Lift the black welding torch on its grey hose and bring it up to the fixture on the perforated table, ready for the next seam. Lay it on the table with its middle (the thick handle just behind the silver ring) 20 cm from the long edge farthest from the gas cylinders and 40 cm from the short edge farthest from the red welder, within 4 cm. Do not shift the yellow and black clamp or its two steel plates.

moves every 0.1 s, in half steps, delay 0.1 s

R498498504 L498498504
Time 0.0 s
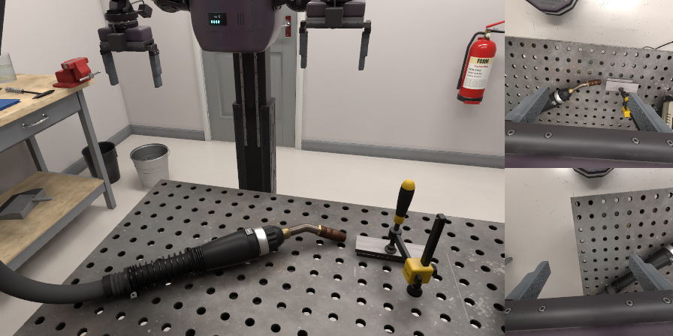C530 R429556462500600500596500472110e399481530 L542547445500600500596500471110e576467513

L500498503
L504496502498498501500
R498500504 L511492501498496501500
L521490500497494503500
L530486501495490504500
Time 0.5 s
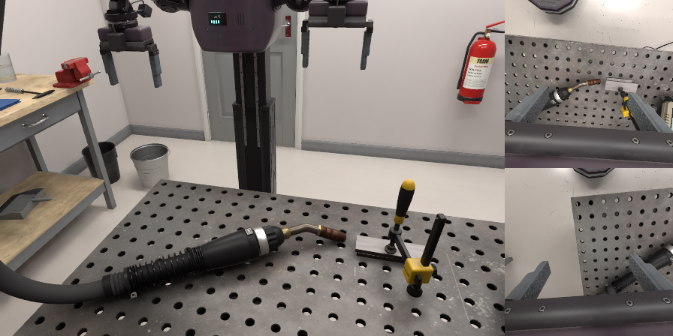C530 R429556462500600500596500472110e399481530 L544546444499600500596501473110e577467513

L537482500495488504500e515500514
L544482499495486507500e517500517
L552482499494484508500e524506521
L558482500492480509500e530510525
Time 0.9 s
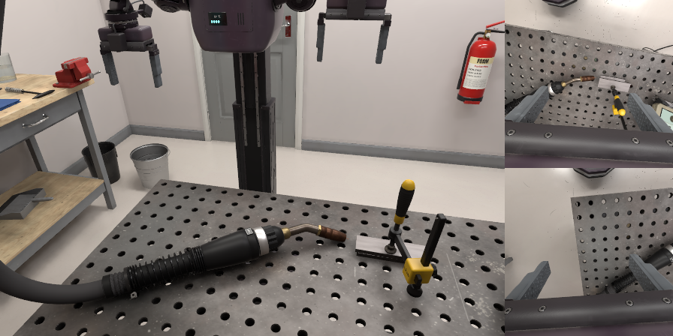C530 R429556462500600500596500472110e399481530 L552543444495600496598504481110e582468518

L561484503494480511500e532514525
L565488507493480514500e537518526
L565494510495478515500e538524528
L564500513495478518500e538528528
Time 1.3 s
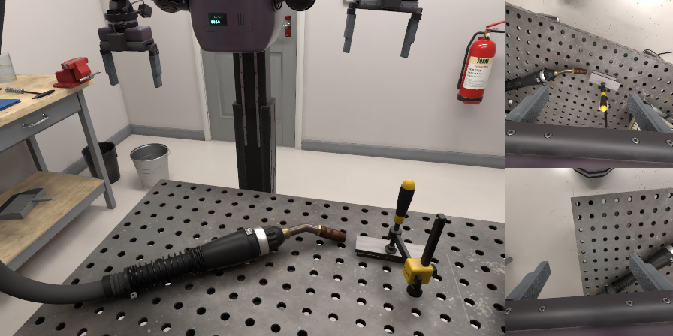C530 R429556462500600500596500472110e399481530 L566540443487599490599513496110e591471525

L562508512496478520500e538534528
L556516515497478521500e538542525
L547524514499480523500e538550522
L536532514498482525500e536556519
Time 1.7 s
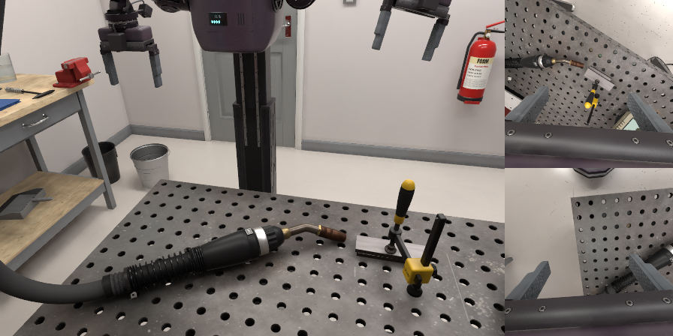C530 R429556462500600500596500472110e399481530 L580542445474595483595528513110e601480533

L522542513500484527500e530560513
L508548509501488528500
L491552505503492527500
L476554500503494527500e516572491
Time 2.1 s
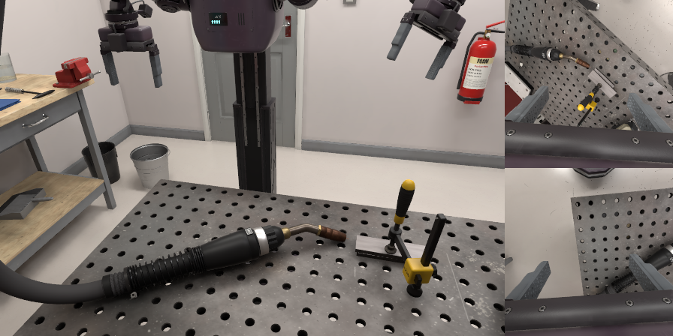C530 R429556462500600500596500472110e399481530 L586551447456588479585548523110e609494537

L459554496503498527500e510578481
L441550491503502527500e501574470
L423546488504506526500e494572463
L412538484504510523500e486568454
